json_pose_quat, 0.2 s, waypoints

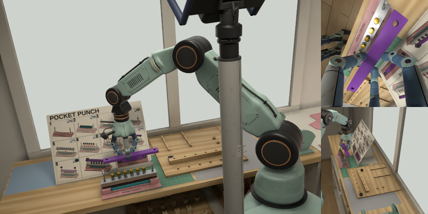R 464 331 140, -3 1 -100, 98 -19 -3, 34, tips 0 -27 147, 21 12 146, -20 12 145. Base. Camera -601 646 787, 84 -38 -38, -44 -90 -7
{"arm": {"position": [0.464, 0.331, 0.140], "rotation": [0.011, -0.772, -0.635, 0.010], "gripper": 0.034, "thumb": [0.000, -0.027, 0.147], "index": [0.021, 0.012, 0.146], "middle": [-0.020, 0.012, 0.145]}, "base": [0.000, 0.000, 0.000]}

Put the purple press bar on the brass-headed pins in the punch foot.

{"arm": {"position": [0.461, 0.359, 0.148], "rotation": [0.011, -0.770, -0.638, 0.010], "gripper": 0.019, "thumb": [0.000, -0.018, 0.144], "index": [0.020, 0.007, 0.145], "middle": [-0.018, 0.006, 0.144]}}
